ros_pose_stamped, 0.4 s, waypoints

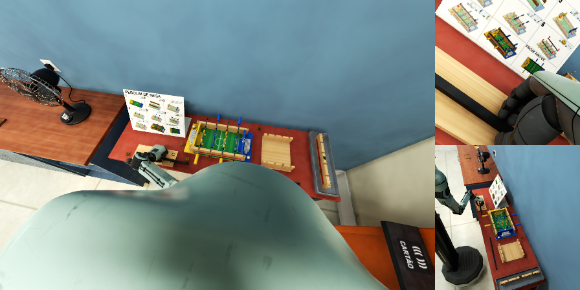R 325 516 31, 0 1 -100, 99 13 0, 21, tips 18 32 149, 31 72 150, 8 72 150, -13 48 79. Base. Head 20 62. Camera 89 21 945, 44 16 -88, 34 -94 0
pose: {position: {x: 0.3247, y: 0.5161, z: 0.0312}, orientation: {x: -0.659, y: -0.752, z: -0.001, w: 0.003}}
gripper: {position: 0.0211}
thumb: {thumb_x: 0.0179, thumb_y: 0.0318, thumb_z: 0.1492}
index: {index_x: 0.0309, index_y: 0.0722, index_z: 0.1501}
middle: {middle_x: 0.0081, middle_y: 0.0718, middle_z: 0.1498}
ring: {ring_x: -0.0133, ring_y: 0.0483, ring_z: 0.0794}
base: {forward: 0.0000, left: 0.0000, turn_left: 0.000}
head: {pan: 0.350, tilt: 1.083}

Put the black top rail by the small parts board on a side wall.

pose: {position: {x: 0.3258, y: 0.5149, z: 0.0282}, orientation: {x: -0.659, y: -0.752, z: 0.000, w: -0.001}}
gripper: {position: 0.0000}
thumb: {thumb_x: 0.0198, thumb_y: 0.0438, thumb_z: 0.1487}
index: {index_x: 0.0311, index_y: 0.0626, index_z: 0.1503}
middle: {middle_x: 0.0081, middle_y: 0.0638, middle_z: 0.1500}
ring: {ring_x: -0.0133, ring_y: 0.0482, ring_z: 0.0787}
base: {forward: 0.0001, left: 0.0000, turn_left: 0.000}
